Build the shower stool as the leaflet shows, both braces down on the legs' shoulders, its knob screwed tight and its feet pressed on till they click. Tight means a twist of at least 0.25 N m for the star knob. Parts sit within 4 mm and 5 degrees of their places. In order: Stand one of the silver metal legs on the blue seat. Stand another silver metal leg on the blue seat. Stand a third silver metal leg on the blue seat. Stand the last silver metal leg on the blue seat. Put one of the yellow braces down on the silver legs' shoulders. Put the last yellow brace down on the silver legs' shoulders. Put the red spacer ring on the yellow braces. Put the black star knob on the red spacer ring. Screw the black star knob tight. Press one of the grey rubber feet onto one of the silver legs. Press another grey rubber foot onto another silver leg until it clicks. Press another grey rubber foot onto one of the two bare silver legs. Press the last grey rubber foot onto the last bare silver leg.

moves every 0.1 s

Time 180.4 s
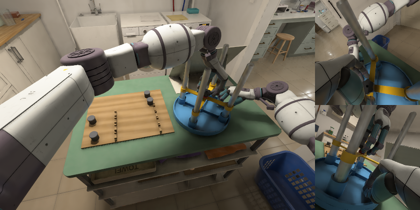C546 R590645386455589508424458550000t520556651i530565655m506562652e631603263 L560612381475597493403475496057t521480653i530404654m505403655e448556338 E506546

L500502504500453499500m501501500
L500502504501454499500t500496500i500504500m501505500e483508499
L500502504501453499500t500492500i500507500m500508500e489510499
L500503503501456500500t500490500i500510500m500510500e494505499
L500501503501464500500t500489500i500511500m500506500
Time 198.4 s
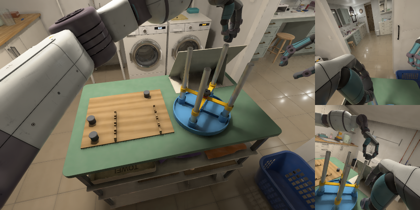C546 R622569359464592514453469583040t522528653i530588654m506588654e663560224 L576555405521595478421503438025t522465653i531420654m505421654e454534338 E506546

L500504500498500499500
L500509500495500498500
L500514500t504475492
L500516500
L500515500
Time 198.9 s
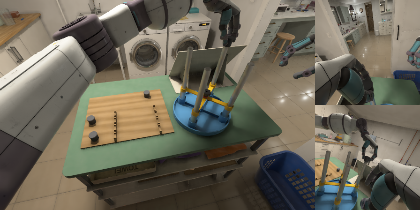C546 R622569359464592514453469583040t522528653i530588654m506588654e663560224 L576560405523594474421502438025t523465653i531420654m505421654e454538338 E506546

L500513500
L500511500
L500510500
L500509500
L500508500
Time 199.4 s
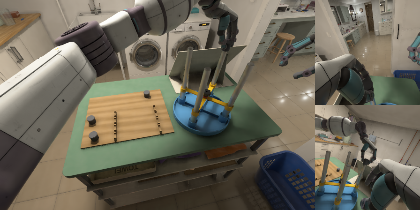C546 R622568359464592514453469583040t522528653i530588654m506588654e663560224 L577565405523594474421502438025t523465653i531420654m506421654e453541338 E506546

L500508500
hold
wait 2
L501506501t501487497i499509498m500504499
L500505501t499500500i500501500m500500501
L500504500t500501500i500499500m500499500
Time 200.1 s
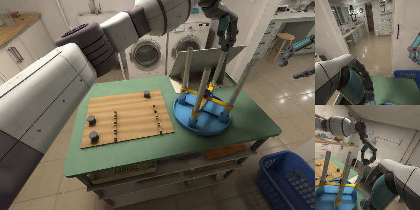C546 R622569359464592514453469583040t522528653i530588654m506588654e663560224 L577565405523594474421503438026t523466653i531419655m505421654e453542339 E506546

L500503500
L501501500t500500499i500499500m500499500
L500496500t500501500i500499500m500499500
L500483500t500504500i500495500m500494500e501487500
L496471502500499500500t499509500i499491500m500489500e499480500
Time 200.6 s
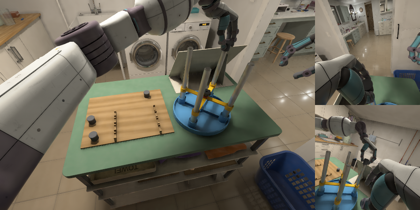C546 R622568359464592514453469583040t522528653i530588654m506588654e663560224 L577565405523594474421502438030t523469653i531417655m505419654e453540338 E506546

L480470509500494499500t499509500i499490500m500488500e484483501
L460480517499489498500i499494500m500493500e465492501
L443492525499485497500t499502500e449501500
L436502528499484497500e445507498
L435512527499484498500e446511496
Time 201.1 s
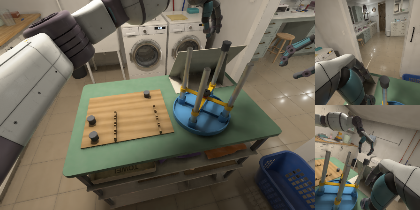C546 R622569359464592514453469583040t522528653i530588654m506588654e663560224 L557555414530593479435504424051t521478653i530407655m505407654e435537339 E506546

L437516523499484498500e446512493
L440524517499486498500e446515490
L441533511500488498500e447520488
L445542505500491499500e450524486
L449547500499493499500e453526483
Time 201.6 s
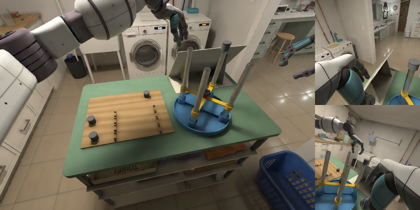C546 R622569359464592514453469583040t522528653i530588654m506588654e663560224 L529566423538592486454505412051t521478653i530407655m505407654e408545334 E506546

L454553495499495499500e458528482
L458553492500497499500e460527480
L460556489499498500500e464527480
L461557489499498500500e466526479
L461556489499497500500e468525478
